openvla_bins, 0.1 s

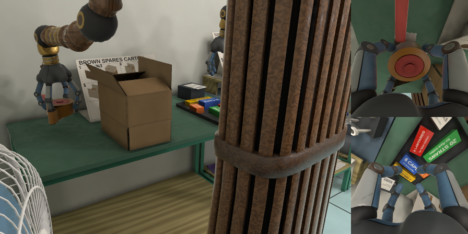R 220 -228 1548, -10 90 43, -88 13 -46, 60, tips 0 -40 179, 40 0 179, 0 40 179, -40 0 179. L -477 -47 1272, 5 92 39, 6 -40 92, 99, tips 0 58 179, 61 0 178, 0 -61 178, -60 0 178. Base. Camera 1296, 1 -94 -33

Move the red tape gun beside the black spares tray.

128 128 128 128 128 128 79 128 128 128 128 128 128 128 128 128 128 128 128 128 122 126 128 128 128 110 128 128 128 128 128 128 128 128 128 128 128 128 128 128 128
